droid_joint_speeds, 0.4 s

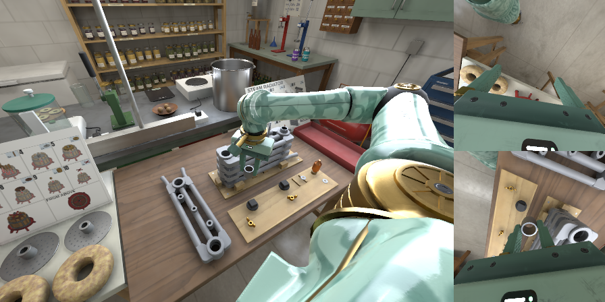R joints 97 87 -95 128 119 -103 144, 353 -387 178, 0 1 -100, 95 31 0, 32. L joints -16 82 48 134 161 -146 101, 298 399 289, -1 -1 -100, -1 100 -1, 110. Torso joints 307. Base. Head -46 40. Camera 137 -61 580, 53 -55 -65, -72 -69 0

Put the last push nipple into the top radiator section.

[0.35, -0.53, -0.21, -0.88, 0.23, -0.09, -0.31, 0.99, 0.00, -0.01, 0.01, 0.01, 0.01, -0.01, 0.01, 0.00, 0.000, 0.000, 0.000, 0.000, 0.00, 0.00]
